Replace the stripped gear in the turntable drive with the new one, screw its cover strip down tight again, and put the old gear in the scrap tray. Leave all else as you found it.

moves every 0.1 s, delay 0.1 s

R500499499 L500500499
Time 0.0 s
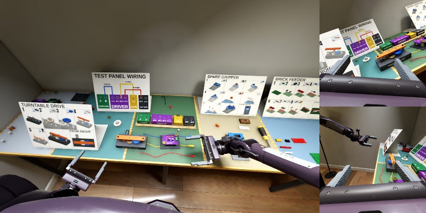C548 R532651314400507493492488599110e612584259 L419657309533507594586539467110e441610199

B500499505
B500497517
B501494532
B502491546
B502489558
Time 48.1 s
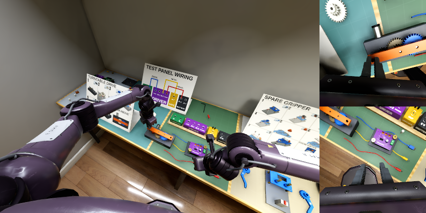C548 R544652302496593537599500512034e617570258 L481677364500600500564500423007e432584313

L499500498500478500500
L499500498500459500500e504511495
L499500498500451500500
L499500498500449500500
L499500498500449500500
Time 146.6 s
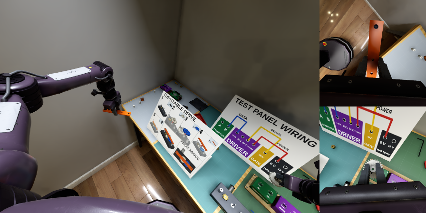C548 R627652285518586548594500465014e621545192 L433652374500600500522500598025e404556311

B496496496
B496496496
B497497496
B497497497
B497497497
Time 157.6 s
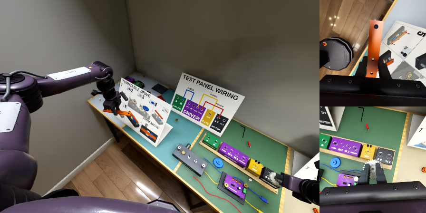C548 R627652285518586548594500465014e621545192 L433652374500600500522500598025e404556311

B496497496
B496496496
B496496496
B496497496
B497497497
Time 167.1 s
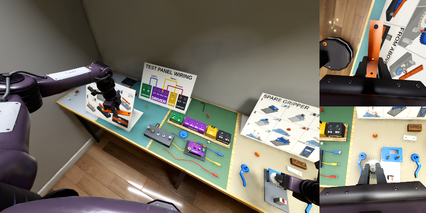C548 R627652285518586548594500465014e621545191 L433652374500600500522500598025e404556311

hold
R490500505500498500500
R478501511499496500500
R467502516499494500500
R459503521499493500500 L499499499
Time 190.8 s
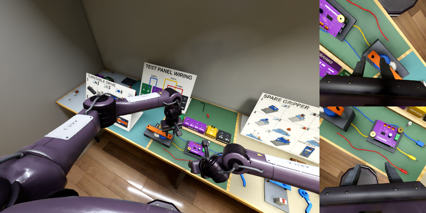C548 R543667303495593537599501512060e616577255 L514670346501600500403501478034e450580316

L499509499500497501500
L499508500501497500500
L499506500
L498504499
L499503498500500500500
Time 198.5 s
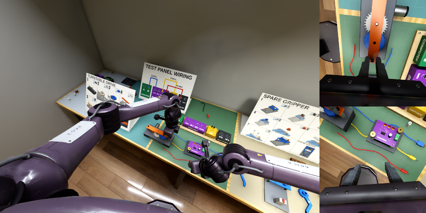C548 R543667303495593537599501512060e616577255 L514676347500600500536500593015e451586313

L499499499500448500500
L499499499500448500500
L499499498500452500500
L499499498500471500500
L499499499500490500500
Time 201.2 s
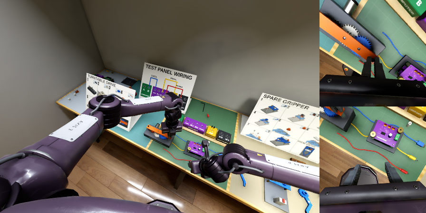C548 R543667303495593537599501512060e616578255 L514677347500600499600500501007e453580316

L500499500501552499500
L500499500500552500500
L500499500500552500500
L500499500500552499500
L500499500500552499500
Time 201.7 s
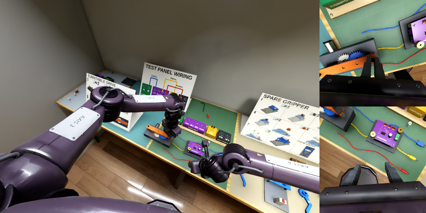C548 R543667303495593537599501512060e616577255 L514677347499600499555500416007e455573318

L500499500501552499500
L500499500501552499500
L500499499500552499500
L500499499500553500500
L500499499500553500500
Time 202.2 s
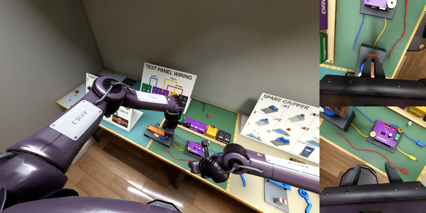C548 R543667303495593537599501512060e616577255 L514677347500600500459500409007e458565319

L500499499500552500500
L500499499500552500500
L500499499500548499510
L500499499500530499508
L500499499500510500500
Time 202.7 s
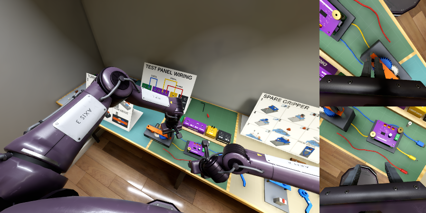C548 R543667303495593537599501512060e616577255 L514677347500600500402500480007e464557319

hold
hold
hold
L498499499500496500500
L498499499500477500500
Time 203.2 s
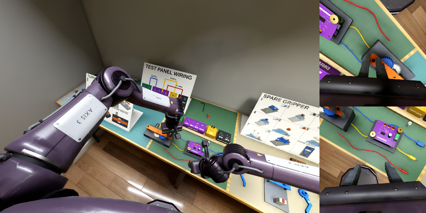C548 R543667303495593537599501512060e616577255 L514677347500600500402500482015e464557318

L499499499500458500500
L498500499500450500500
L498500499500448500500
L498500499500447500500
L498499499501448500500
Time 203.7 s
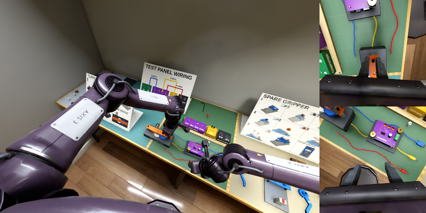C548 R543667303495593537599501512060e616577255 L514677347500600500447500415015e460563319

L499499499501448500500
L499499499500448500500
L499500499500448500500
L499500499500448500500
L499499498500448500500
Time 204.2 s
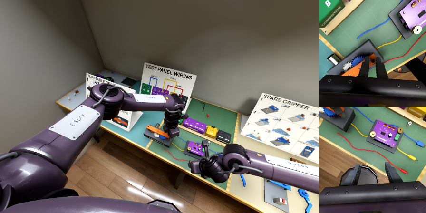C548 R543667303495593537599501512060e616577255 L514677347500600500544500410015e456571318

L499499499500448500500
L498499499500448500500
L498500499500448500500
L499500499500448500500
L499499499500448501500
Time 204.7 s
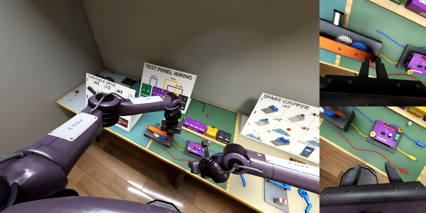C548 R543667303495593537599501512060e616577255 L514677347500600500599500489015e453578316

L499499499500448501500
L500499498501448500500
L499499498501448500500
L499499499500448500500
L498500499500448500500
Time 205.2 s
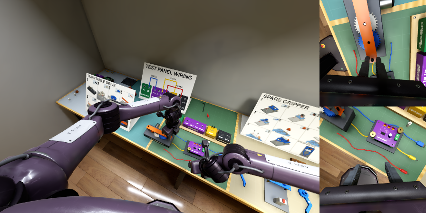C548 R543667303495593537599501512060e616577255 L514677347500600500562500578015e452585314

L499500499500449500500
L499499499500449500500e503505497
L499499499500448500500
L499499499500447500500
L499500498500451500500
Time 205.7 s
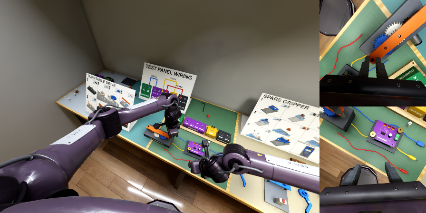C548 R543667303495593537599501512060e616577255 L514677347500600500468500595015e451589311

L499499499500470500500
hold
hold
L499499499500500500485
hold
hold
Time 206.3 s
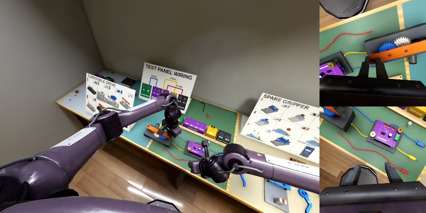C548 R543667303495593537599501512060e616577255 L514677347500600500436500576015e452592310

hold
hold
hold
hold
hold
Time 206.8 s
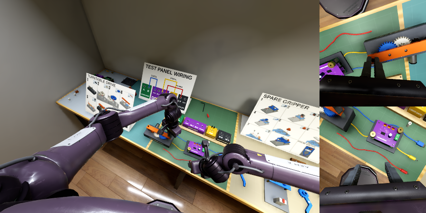C548 R543667303495593537599501512060e616577255 L514677347500600500436500577007e452592310

L499499499500523500500
L499499499500545500500
L499499499501551500500
L499499499501552500500
L499499499500553500500
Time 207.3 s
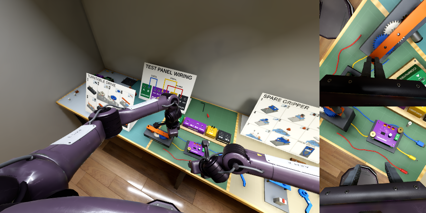C548 R543667303495593537599501512060e616577255 L514677347500600500494500600007e452589311

L499499499500552500500
L499499500500552499500
L499499500500552499500
L499499500500552500500
L499499500501552500500
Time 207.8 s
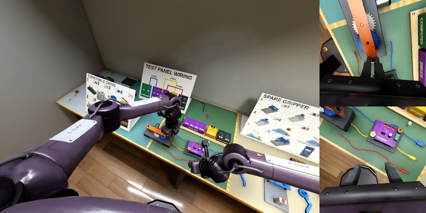C548 R543667303495593537599501512060e616577255 L514677347500600499581500558007e452584314

L499499500501552499500e504486506
L499499500500552499500
L499499500500552500500
L500499500501552500500
L500499500501552499500
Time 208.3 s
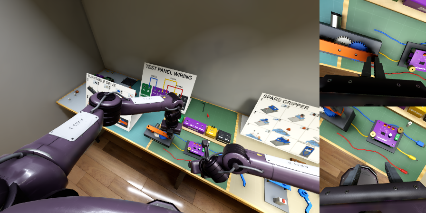C548 R543667303495593537599501512060e616577255 L514677347499600499593500462007e454577317

L500499500500552499500
L500499500500552500500
L500499500500552500500
L500499500500552499500
L501499500500552499500
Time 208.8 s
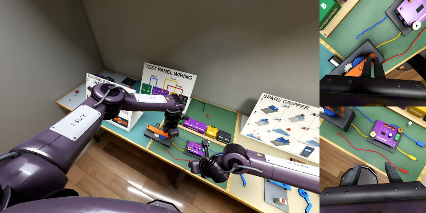C548 R543667303495593537599501512060e616578255 L514677347499600499518500402007e457570318

L501499499500553499500
L501499499500553499500
L501499499500552499500
L501499499500552499500
L500499499500552499500
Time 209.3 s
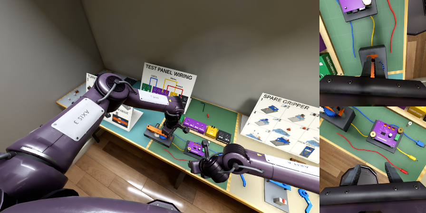C548 R543667303495593537599501512060e616578255 L514677347500600499426499433007e461562319

L500499499501548500510
L500499499501530500508
L500499499500510500500
hold
hold
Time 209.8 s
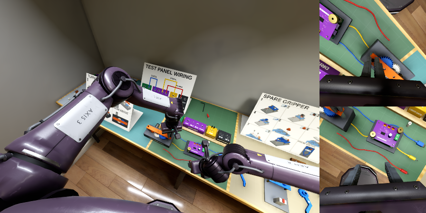C548 R543667303495593537599501512060e616577255 L514677347499600500401499484012e465557318

hold
L498499499500496500500
L498499499500477500500
L498499499500458500500
L499500498500450500500
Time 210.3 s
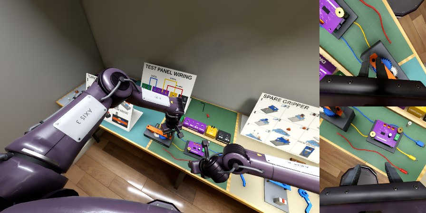C548 R543667303495593537599501512060e616577255 L514677347499600500408499460015e464558318

L498500499501448500500
L498500499501448500500
L499499499500447500500
L499499499500447500500
L498499499500448500500
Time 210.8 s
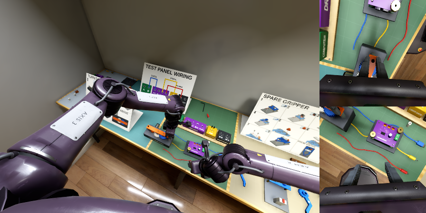C548 R543667303495593537599501512060e616577255 L514677347500600500485500401015e458566319

L499499499500449500500
L499500499501448500500
L499500498501448500500
L499499499500448500500
L498499499500448500500
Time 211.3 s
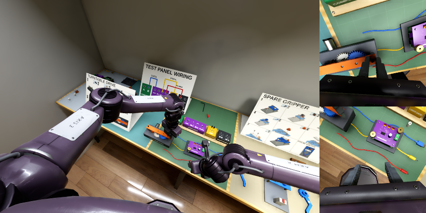C548 R543667303495593537599501512060e616577255 L514677347500600500575500434015e454574317

L498500499500448500500
L499500499500448500500
L499499499500448500500
L499499499500448500500
L499499499500448501500
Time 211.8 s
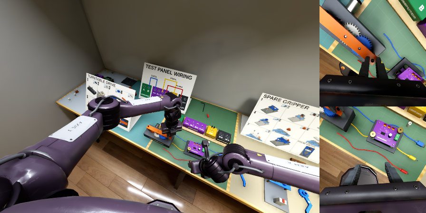C548 R543667303495593537599501512060e616577255 L514677347500600500596500528015e452581315

L499499498500448501500
L500499498501448500500
L499500499501448500500
L499499499500448500500e503506497
L499499499500448500500
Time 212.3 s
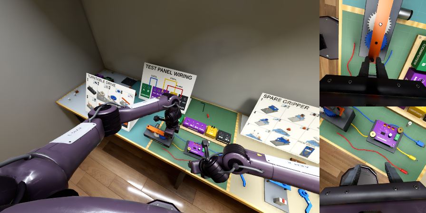C548 R543667303495593537599501512060e616577255 L514677347500600500527500596015e452587312

L499499499500448500500
L499499498500448500500
L499499498500452500500
L499499499500471500500
L498500499500490500500
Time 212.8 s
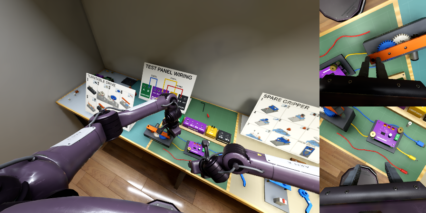C548 R543667303495593537599501512060e616577255 L514677347500600500439500579015e452591310

hold
L499499499500500500485
hold
L499499499
hold
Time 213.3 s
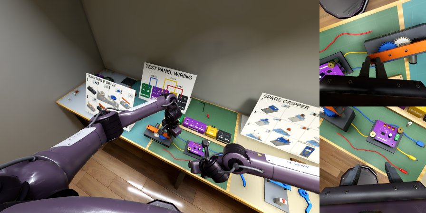C548 R543667303495593537599501512060e616577255 L514677347500600500436500577008e452592310

hold
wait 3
L499499499500523500500
L499499499500545500500
L499499499500551499500
L499499499500552499500
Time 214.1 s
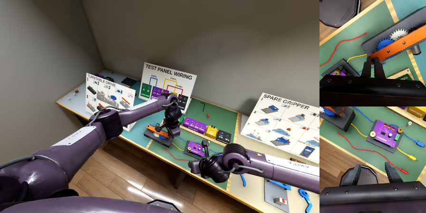C548 R543667303495593537599501512060e616577255 L514677347499600500465500594007e452590311

L499499499500553500500
L499499499501552500500
L499499500501552500500
L499499500500552500500
L499499500500552500500e505486505
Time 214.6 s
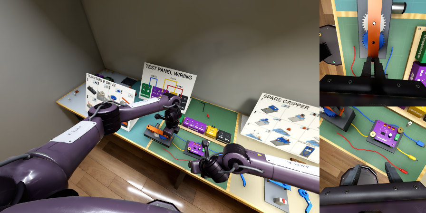C548 R543667303495593537599501512060e616577255 L514677347500600500561500579007e452585313

L499499500500552499500
L499499500500552499500
L499499500501552500500
L499499500501552500500
L500499500500552499500
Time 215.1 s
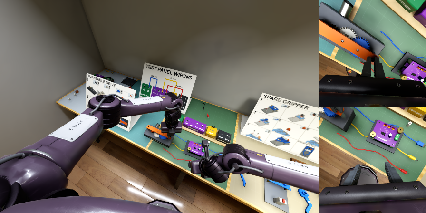C548 R543667303495593537599501512060e616578255 L514677347500600500600500491007e453579316

L500499500500552499500
L500499500500552499500
L500499500500552500500
L500499500501552500500
L500499500501552499500
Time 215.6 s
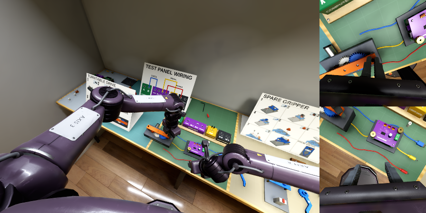C548 R543667303495593537599501512060e616578255 L514677347499600499546500411007e456572318

L500499500500552499500
L500499499500552499500
L501499499500552500500
L501499499500552500500
L500499499500552499500
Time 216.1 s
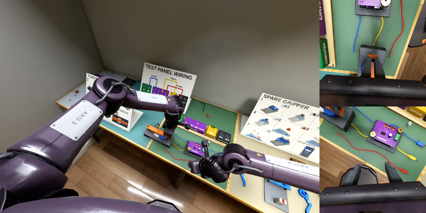C548 R543667303495593537599501512060e616577255 L514677347499600500449500414007e459564319

L500499499500552499500
L500499499500549500510e516485497
L500499499500530500508
hold
L500499499500501500500
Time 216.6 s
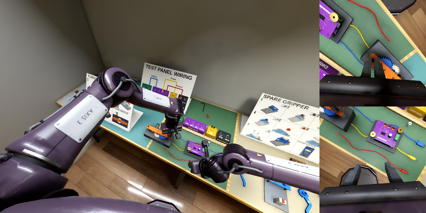C548 R543667303495593537599501512060e616578255 L514677347500600500402500482007e465557318

hold
hold
L498499499500496500500
L498499499500477500500
L499499499501457500500
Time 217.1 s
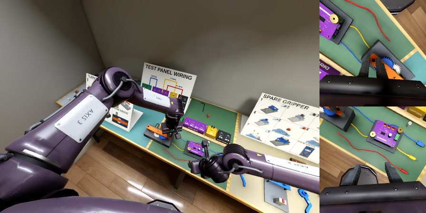C548 R543667303495593537599501512060e616578255 L514677347499600500402499481015e465557318

L498500499501449500500
L498499499500448500500
L498499499500448500500
L499500499501448500500
L499500499501448500500
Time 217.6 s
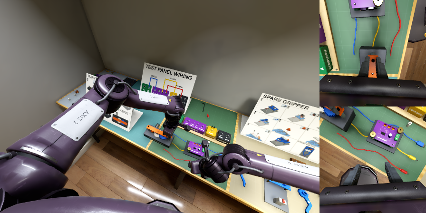C548 R543667303495593537599501512060e616578255 L514677347500600500456500410015e459564319

L499499499500448500500
L499499499500448500500
L498499499500448500500
L498499499500448500500
L499500499501448500500
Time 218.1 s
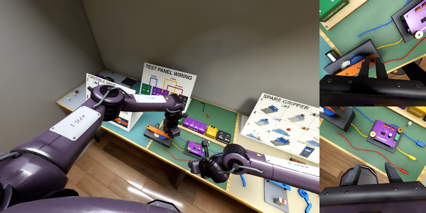C548 R543667303495593537599501512060e616578255 L514677347500600500552500415015e455572318

L499500498501449500500
L499499498500448500500
L499499499500448500500
L499499499500448500500
L499499499500448500500
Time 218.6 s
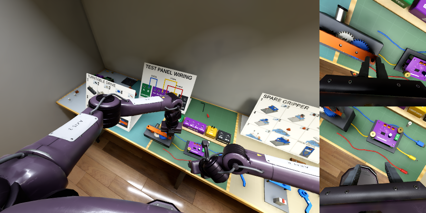C548 R543667303495593537599501512060e616578255 L514677347500600500600500499015e453580316

L499500499500448500500
L498500499500448501500
L499499499500448500500
L500499498501448500500
L499499499500448500500
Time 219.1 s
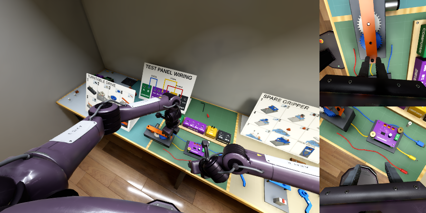C548 R543667303495593537599501512060e616578255 L514677347500600500555500584015e452586313

L499499499500448500500
L498499499500448501500
L499499498500448500500
L499499499500452500500e502505497
L499500499500470500500
